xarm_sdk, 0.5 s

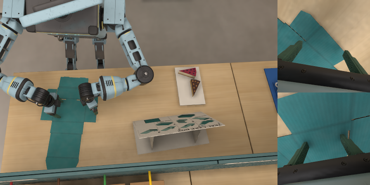R 488 -67 756, 0 21 -98, -100 1 0, 85. L 465 117 785, -1 -2 -100, 83 55 -2, 110. Base. Camera 904 338 2090, -37 4 -93, -2 100 5
right.set_servo_cartesian([488.0, -67.2, 756.4, -179.9, 12.1, -90.7])
right.set_gripper_position(659)
left.set_servo_cartesian([465.2, 116.6, 785.4, -179.1, 0.7, 123.7])
left.set_gripper_position(850)
base.move(0.0, 0.0, 0.0)

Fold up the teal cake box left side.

right.set_servo_cartesian([487.9, -67.3, 747.4, -179.5, 12.1, -90.8])
right.set_gripper_position(657)
left.set_servo_cartesian([461.6, 107.2, 779.4, -178.4, 1.1, 141.0])
base.move(-0.1, -0.1, 0.0)
